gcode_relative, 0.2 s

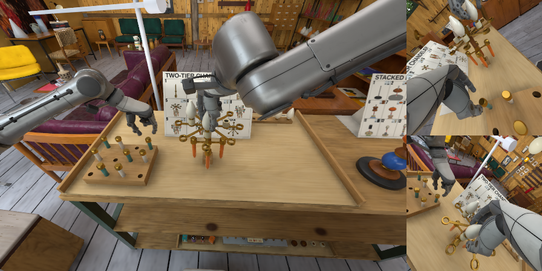R 492 5 1065, 0 -2 -100, 94 34 -1, 38, tips 14 24 134, 26 79 135, 7 78 135, -11 44 71. L 582 246 937, 0 0 -100, -26 97 0, 21, tips 14 -25 135, 16 -78 136, 7 -47 80, -11 -44 71. Base. Camera 138 5 1333, 74 3 -67, 4 -100 0

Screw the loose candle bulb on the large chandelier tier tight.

T1 G91 G1 X0.3 Y-0.4 Z-0.3 A0.1 B-0.1 C21.6 S38.2
